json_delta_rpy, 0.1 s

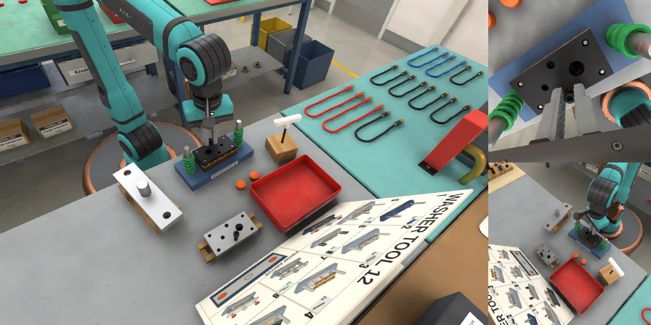R 452 135 80, 1 1 -100, -20 -98 -1, 12. Camera 892 -63 575, -51 37 -77, 52 85 6

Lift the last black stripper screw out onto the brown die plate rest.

{"arm": {"position": {"x": 0.0, "y": -0.3, "z": 0.0}, "grip": 0.02}}
